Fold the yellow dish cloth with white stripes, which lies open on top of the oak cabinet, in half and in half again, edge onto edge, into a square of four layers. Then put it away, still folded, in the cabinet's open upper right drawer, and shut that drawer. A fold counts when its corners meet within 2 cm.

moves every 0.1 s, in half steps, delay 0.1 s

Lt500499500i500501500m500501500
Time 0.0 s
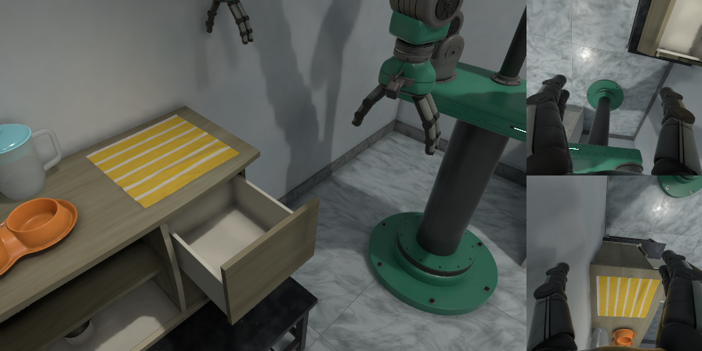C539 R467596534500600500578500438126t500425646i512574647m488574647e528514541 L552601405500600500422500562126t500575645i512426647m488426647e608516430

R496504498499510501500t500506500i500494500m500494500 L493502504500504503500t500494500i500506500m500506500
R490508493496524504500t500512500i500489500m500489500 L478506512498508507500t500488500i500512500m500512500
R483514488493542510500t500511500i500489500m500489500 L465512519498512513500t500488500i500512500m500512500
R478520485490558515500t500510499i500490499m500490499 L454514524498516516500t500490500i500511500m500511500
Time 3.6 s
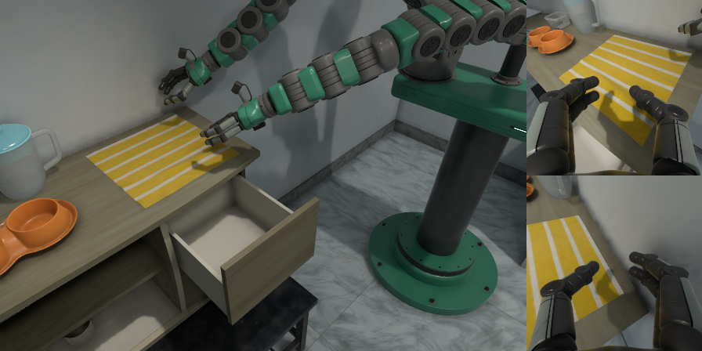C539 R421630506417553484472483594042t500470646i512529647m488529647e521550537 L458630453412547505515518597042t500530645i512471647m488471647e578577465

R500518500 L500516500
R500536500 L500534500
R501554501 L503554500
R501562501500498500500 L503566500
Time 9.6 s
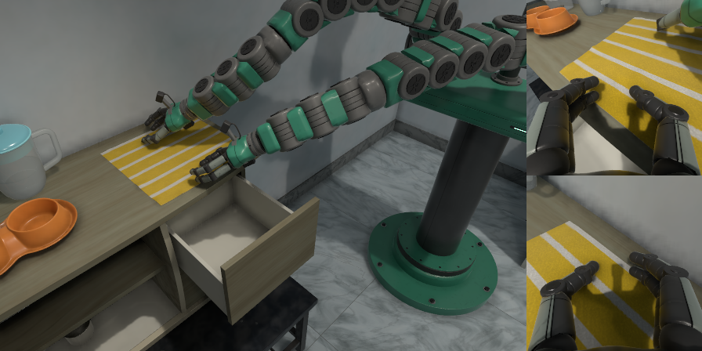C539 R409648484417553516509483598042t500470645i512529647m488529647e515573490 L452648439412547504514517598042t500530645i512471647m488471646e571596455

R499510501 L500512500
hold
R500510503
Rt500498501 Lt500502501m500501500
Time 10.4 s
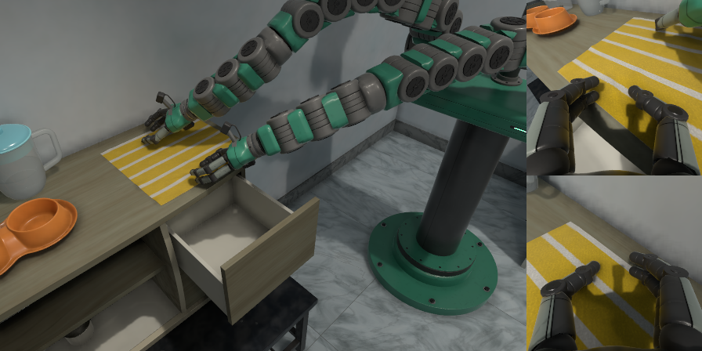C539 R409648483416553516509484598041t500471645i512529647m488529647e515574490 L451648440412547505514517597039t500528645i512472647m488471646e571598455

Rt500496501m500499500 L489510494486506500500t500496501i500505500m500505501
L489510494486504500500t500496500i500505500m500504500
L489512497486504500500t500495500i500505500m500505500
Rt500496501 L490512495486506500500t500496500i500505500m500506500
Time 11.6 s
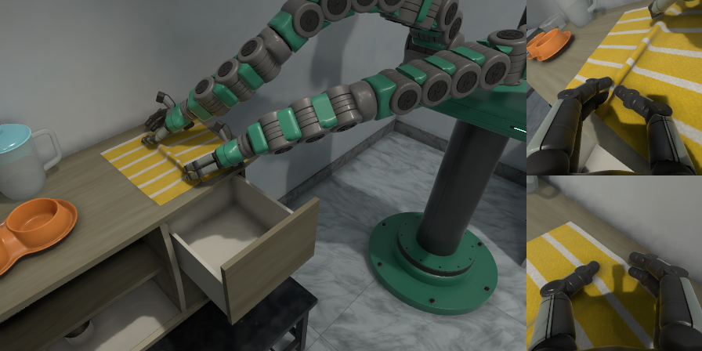C539 R409648484416553516509485598040t500471645i512529647m488528646e515574490 L446649439412547504526542587003t500509645i512490647m488489646e567605452

Lt500496500i500506499m500505500
Lt500495500i500506499
Rm500502501 L499514501t500495500i500505500
Lt500495500m500505500
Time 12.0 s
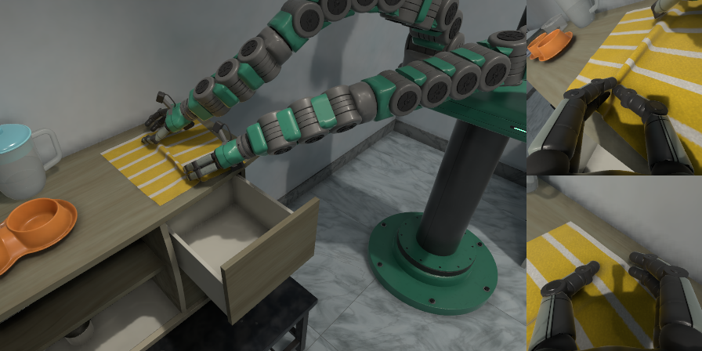C539 R409648484416553516509485598041t500471646i512529647m488528647e515574490 L445649438412547503525542587000t500507646i512496647m488491646e567605452

L499514501t500495499
Rm500501500 Lt500495499
Rt500493501 Lm500505500
hold
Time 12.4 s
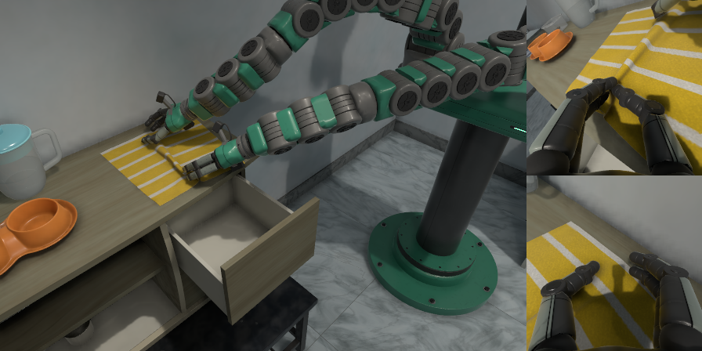C539 R409648484416553516509485598041t500471646i512529647m488529647e515574490 L445649438412547503525542587000t500505647i512497648m488491647e567605452

hold
L499510501m500506500
L499506501
L497506503501502499500m500507499
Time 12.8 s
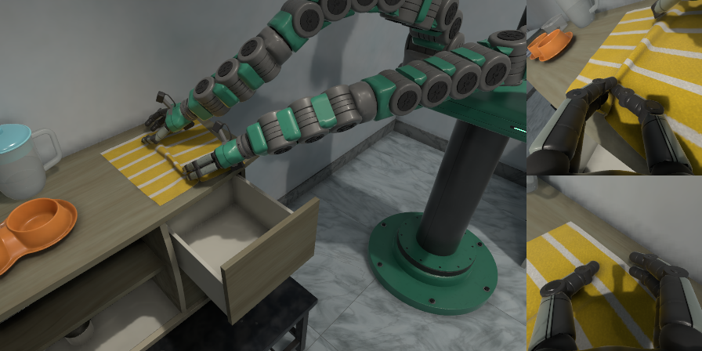C539 R409648484416553516509485598042t500470645i512529647m488529647e515574490 L445648438412547503525542587000t500505647i512496648m488491648e567605452

L497506503m500508499
L499506501t500492496i500507497m500508497
Lt500481489i500516492m500516492
R500510500504498499500t500499501i500497500m500497500 Lt500472482i500523487m500524487
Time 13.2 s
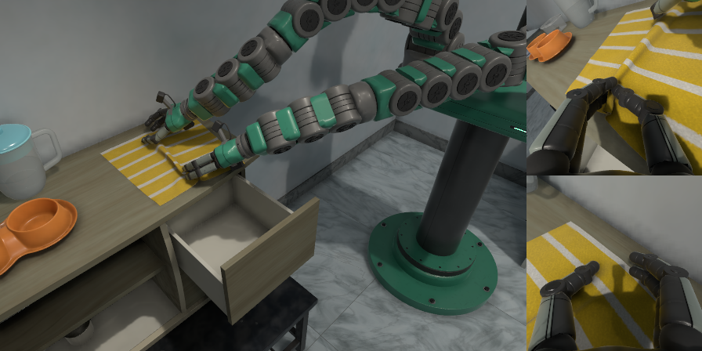C539 R409648484416553516509485598042t500470645i512529647m488529647e515574490 L445648438412547504526542587000t500504647i512497648m488491649e567605451

R501510501509496497500t500504501i500495500m500495500 Lt500470480i500524485m500527485
R504510502513494496500t500504500i500495500m500495500
R508510503513494496500t500505500i500495500m500495500
R511510506513494496500t500506500i500495500m500495500 Lt500473481i500522487
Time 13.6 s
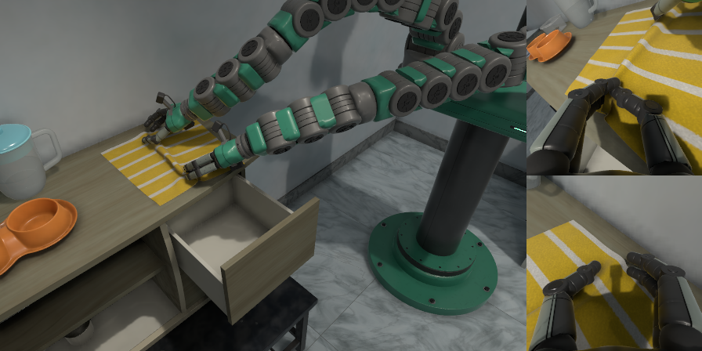C539 R410648483416552516506480598034t500473646i512524647m488525647e515573490 L445648438412547504526542587000t500501645i512500646m488491648e567605451

R511510506514492495500t500505500i500495500m500495500
R511510506514492495500t500505500i500495500m500495500
R511510506516492496500t500505500i500495500m500495500
R510510507517490495500t500504500i500495500m500495500
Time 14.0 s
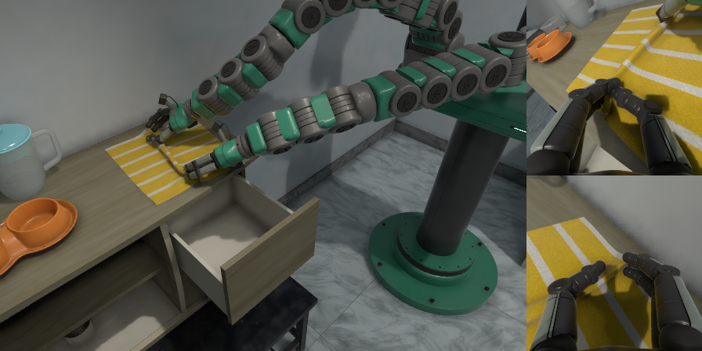C539 R412648483416552515500472596022t500480645i512519647m488519647e516572490 L445648438412547504526542587000t500501645i512501646m488491648e567605451

R508510506521488494500t500504501i500495500m500495500
R508510506523488495500t500503501i500495500m500495500
R510510505520490495500t500503501i500495500m500495500
R510510505514492495500t500503501i500494500m500495500
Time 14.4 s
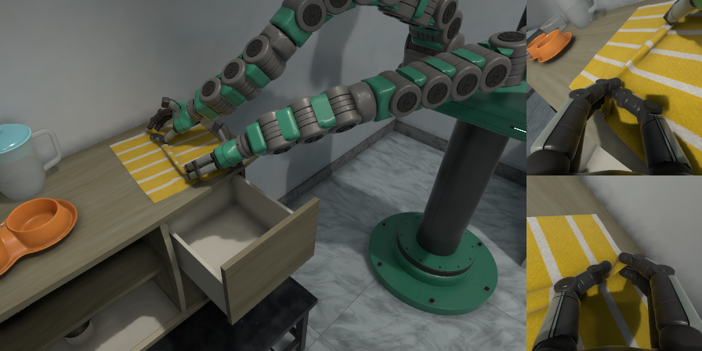C539 R413648484416552516492459591008t500489644i512513647m488514647e516571491 L445648438412547504526542587000t500501645i512502646m488491648e567605451

R508510503t500502501i500494500m500494500
R508510503t500502502i500494500m500494500
Rt500502501i500494499m500494499
R504510502501500499500t500503501i500494500m500492499
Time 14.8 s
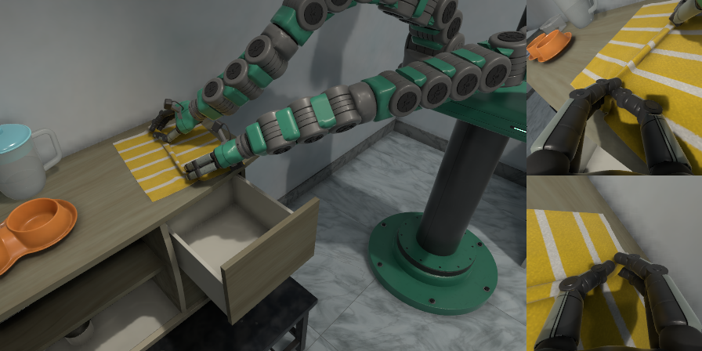C539 R415648484416552516489455588000t500493645i512507647m488511648e517570491 L445648438412547504526542587000t500501645i512502646m488491648e567605451

Rt500505500i500494500m500491498
Rt500505500
Rm500490498 Li500519488
Rt500512494i500489495m500486494
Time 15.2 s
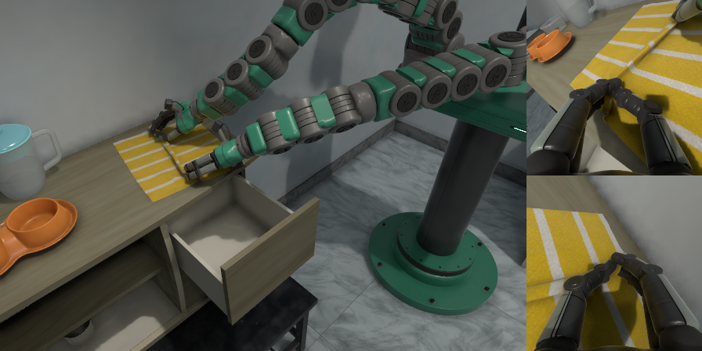C539 R415648484416552517489454588000t500495647i512504648m488510649e517570491 L445648438412547504526542587000t500501645i512503646m488491648e567605451

Rt500522486i500481489m500478489
Rt500530480i500474485m500471484
Rt500528481
R503510500500498497500 L500502500
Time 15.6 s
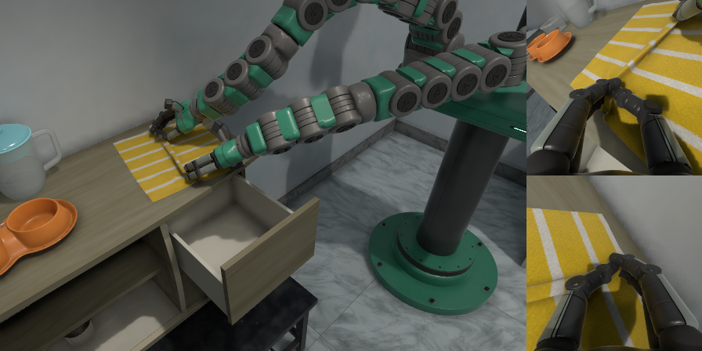C539 R415648485416552517489454588000t500500644i512499646m488509648e517570491 L445648438412547504526542587000t500501645i512503646m488491648e567605451

R501502499502496496500i500480488 L501496501
R501488499504494496500i500481488 L503482500500498500500
R500462497509488497500 L506458500500494500500t500474482m500526486
R497440494516482499500t500522485i500484490m500474487 L507440504500492500500t500479486i500514491m500522489
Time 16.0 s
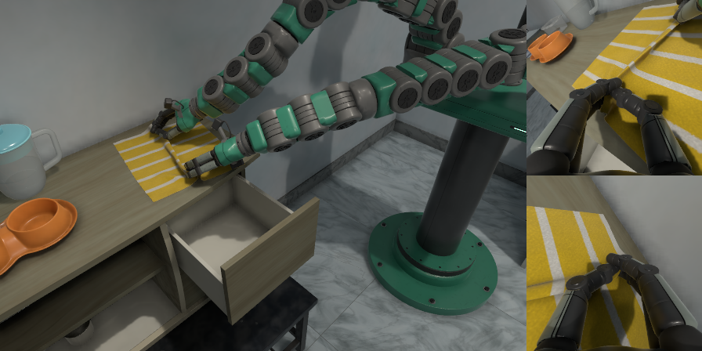C539 R415647484417553515485451586000t500500644i512497645m488509648e517569491 L445646438412547503525542587000t500501645i512503646m488491648e567603452

R495424494520478498500t500520487i500486491m500476488 L510430507501492499500t500482489i500512493m500519491
R494418497521478496500t500517490i500488493m500479490 L511416506500490500500t500480488i500514492m500521490
R494416497523476498500t500513493i500491495m500482492 L513418505499490499500t500477485i500517490m500523488
R495414494523476498500t500511494i500492496m500484493 L513418505500490497500t500475483i500519489m500526487
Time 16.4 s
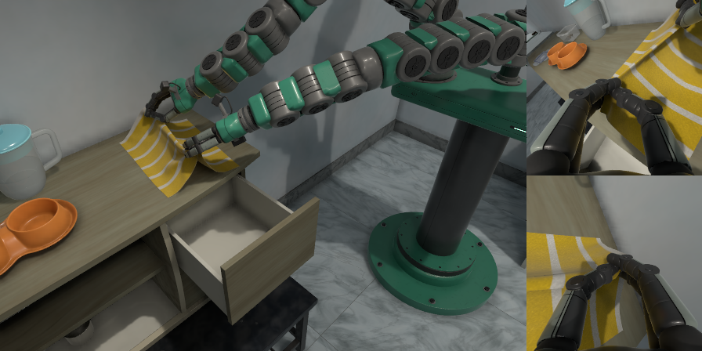C539 R414630483415552510471439574000t500500644i512498646m488509648e519557495 L447629440411546498519542589000t500501645i512502646m488491648e569585455

R495420494521476496500t500513493i500490495m500482492 L511420503500490497500t500477485i500517490m500524488
R495428494520478498500t500512494i500491496m500483493 L508428503499490499500t500476484
R496446498514484500500t500514492i500489494m500482492 L506452503t500481489i500513493m500520491
R497468500508492500500t500516490i500487492m500480490 L504470502500496500500t500487493i500508495m500515493
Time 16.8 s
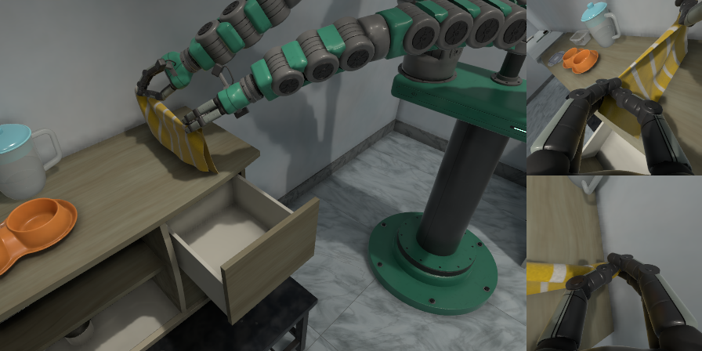C539 R413614482415553504459430558000t500499645i512499646m488509649e522545500 L449614441412547492514542590000t500501645i512502646m488491648e571571459

R500488500504496499500t500519488i500485491m500477489 L503486500
Rt500520487i500484491m500476488 Lt500486492i500510495
Rt500515491i500489494m500481491 Lt500487493i500510495
Rt500516490i500488493m500480490
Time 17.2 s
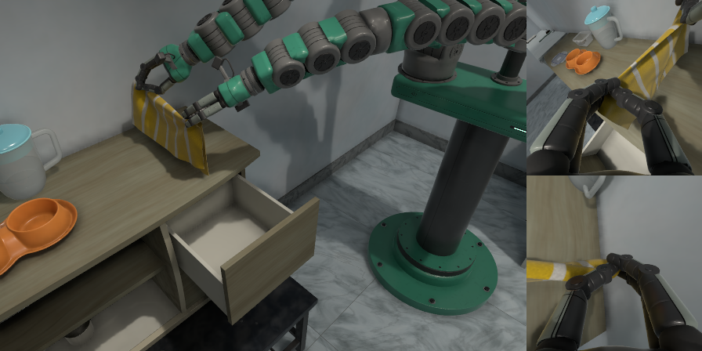C539 R413611481415553503457428555000t500499644i512498645m488508649e523543501 L450612441412547491513542590000t500501645i512501646m488491648e572569461

Rt500518489i500487492m500478489
Rt500514493i500490495m500482492
Rt500512494i500492496m500484493
hold
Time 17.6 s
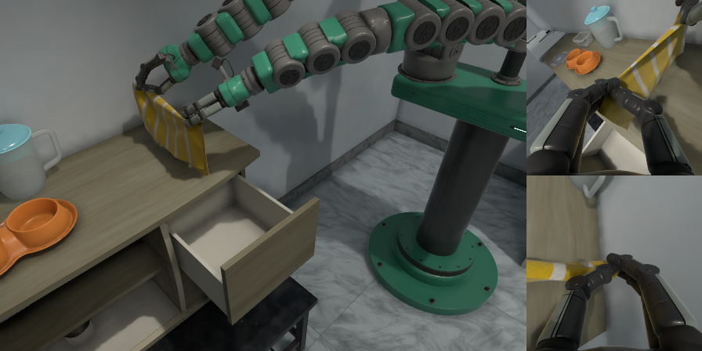C539 R413611481415553503457428555000t500499645i512498646m488508649e523543501 L450611441412547491513542590000t500501645i512501646m488491648e572569461

hold
hold
hold
hold
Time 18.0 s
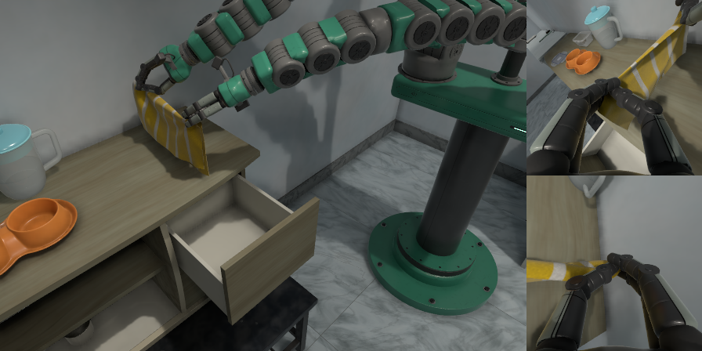C539 R413611481415553503457428555000t500499645i512498646m488508649e523543501 L450611441412547491513542590000t500501645i512501646m488491648e572569461

hold
hold
hold
hold
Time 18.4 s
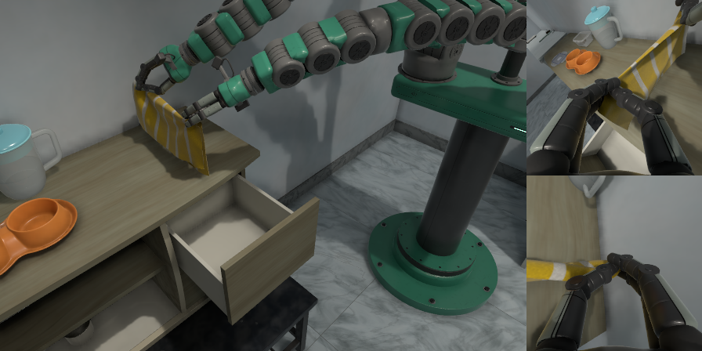C539 R413611481415553503457428555000t500499645i512498646m488508649e523543501 L450611441412547491513542590000t500501645i512501646m488491648e572569461

hold
hold
hold
hold
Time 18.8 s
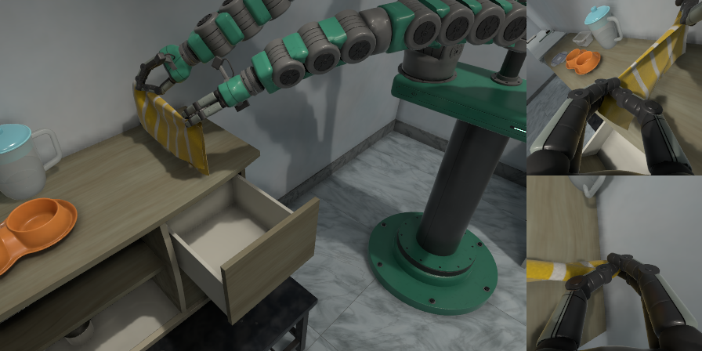C539 R413611481415553503457428555000t500499645i512498646m488508649e523543501 L450611441412547491513542590000t500501645i512501646m488491648e572569461

hold
hold
hold
hold
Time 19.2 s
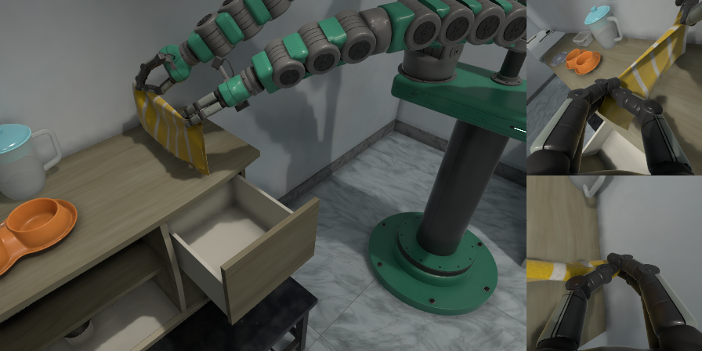C539 R413611481415553503457428555000t500499645i512498646m488508649e523543501 L450611441412547491513542590000t500501645i512501646m488491648e572569461

hold
hold
hold
hold
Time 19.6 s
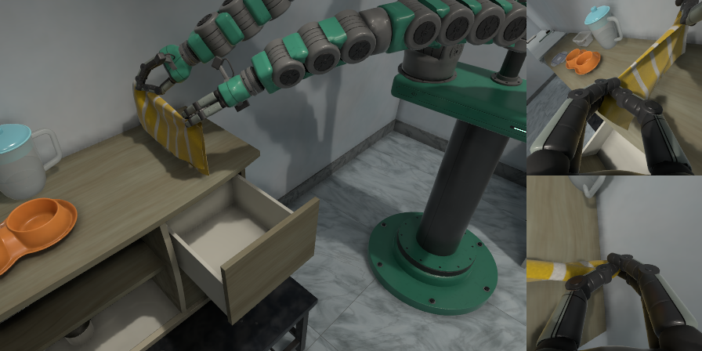C539 R413611481415553503457428555000t500499645i512498646m488508649e523543501 L450611441412547491513542590000t500501645i512501646m488491648e572569461

hold
hold
hold
hold
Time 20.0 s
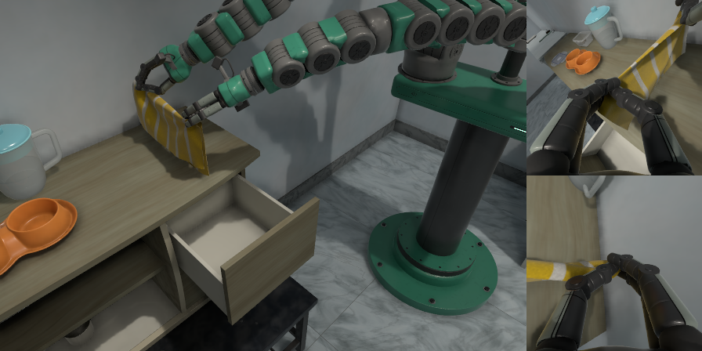C539 R413611481415553503457428555000t500499645i512498646m488508649e523543501 L450611441412547491513542590000t500501645i512501646m488491648e572569461

hold
hold
hold
hold
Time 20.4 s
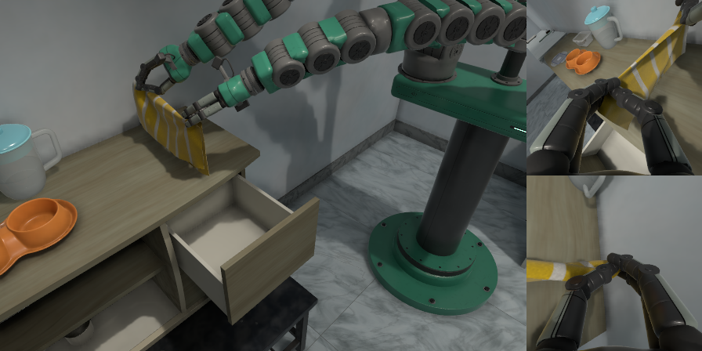C539 R413611481415553503457428555000t500499645i512498646m488508649e523543501 L450611441412547491513542590000t500501645i512501646m488491648e572569461

hold
hold
hold
hold
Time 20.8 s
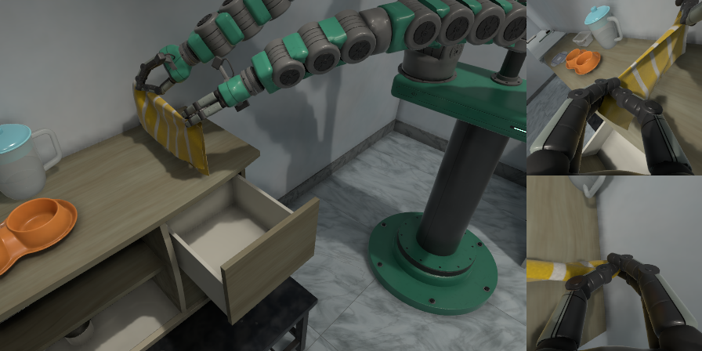C539 R413611481415553503457428555000t500499645i512498646m488508649e523543501 L450611441412547491513542590000t500501645i512501646m488491648e572569461

hold
hold
hold
hold
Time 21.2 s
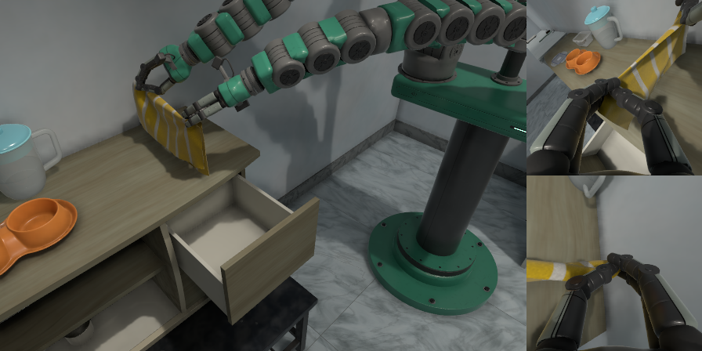C539 R413611481415553503457428555000t500499645i512498646m488508649e523543501 L450611441412547491513542590000t500501645i512501646m488491648e572569461

R500502503
R505514506 L507512504
R511526512 L512526510
R521540519t500515492i500489494m500482491 L522540520
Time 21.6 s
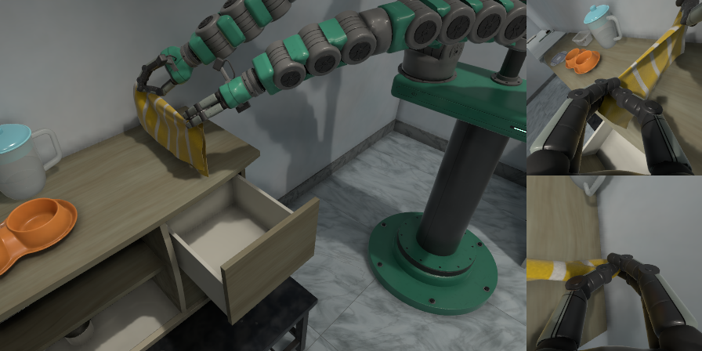C539 R414613482415553503457428555000t500499645i512498646m488508649e523543501 L451613441412547491512542590000t500501645i512501646m488491648e572569461

R529546528t500517490i500487493m500480490 L532550528
R537550534t500520487i500485491m500477488 L537550531
R536546535t500522486i500483490m500475487 L536542532t500484491i500512494m500517492
R529536528t500525483i500481488m500473485 L527534529t500481489i500514492m500520491
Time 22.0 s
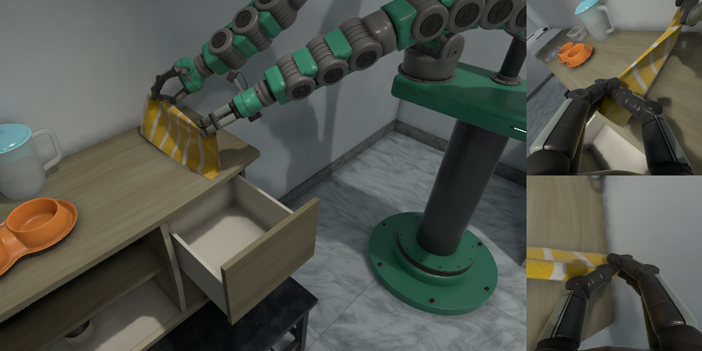C539 R421623488415552503458428555000t500499644i512498646m488508648e524545504 L457623447412546490512542590000t500501645i512501646m488491648e575565462

R521524522i500481488 L522530518500500497500t500482490m500519491
R519520515t500523484i500483489m500474486 L519522512t500487493i500510495m500515493
R517520515t500524484i500482489 L519522512i500509495
R519524518 L522524515
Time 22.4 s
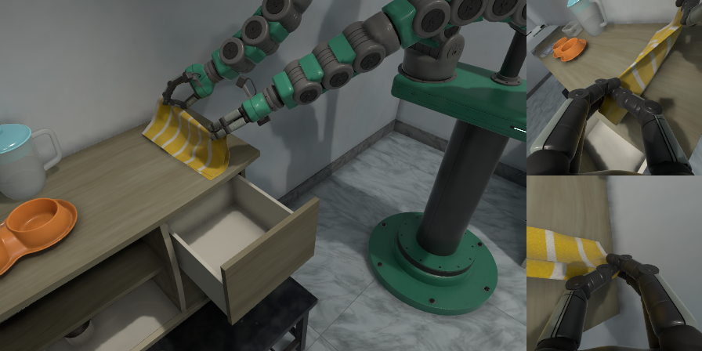C539 R426629493415553503457428555000t500500644i512497645m488508648e525546508 L462629452412547490512542590000t500501645i512501646m488491648e577564464

R528536526t500519488i500487492m500478489 L526532525
R533546532t500517490i500489493m500480490 L534546531
R536552535t500519488i500486492m500478489 L536552532
R533548532t500522486i500484490m500476487 L534550531
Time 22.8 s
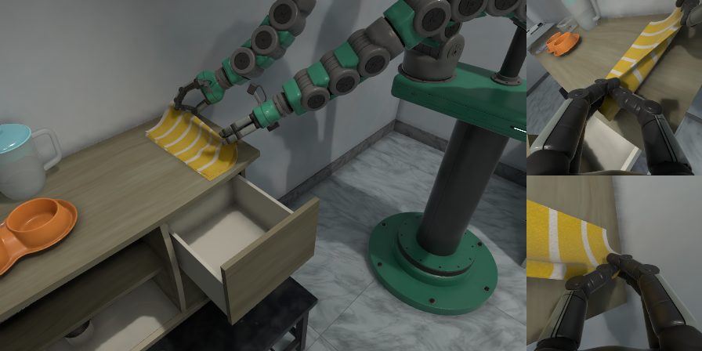C539 R432637498415553503457428555000t500499644i512498645m488508648e525549513 L468637458412547490513542590000t500501645i512501646m488491648e579564466

R530546529t500524484i500482489m500473486 L532546528
R526538522t500525483i500481488m500472485 L525536521
R515524516t500524484i500482489m500473486 L517526515
R508514509t500522486i500484491m500476487 L510516510e500504514
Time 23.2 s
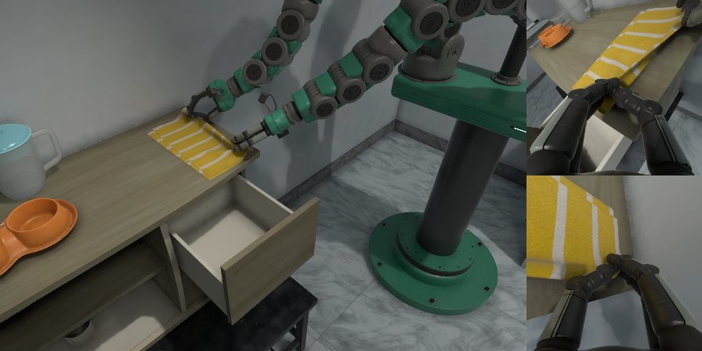C539 R438645504415553503457428555000t500500644i512497645m488508648e525554519 L474645463412547490512542590000t500501645i512501646m488491648e580567470

Rt500517490i500488493m500480490 L504508504e498500510
Le497498508
R500500500t500511494i500492496m500484493 Le498496507
L501500499e497496506
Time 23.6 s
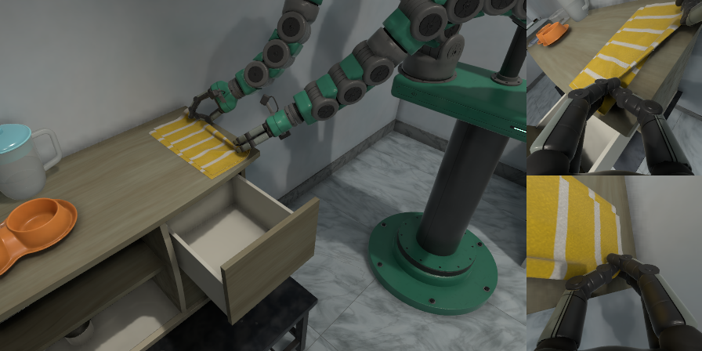C539 R439647504415553503457428555000t500499644i512498645m488508648e524555520 L475647464412547490512542590000t500501645i512501646m488491648e580568471

Rt500512494 Le497496506
Le497498506
Le497498506
Le497498506
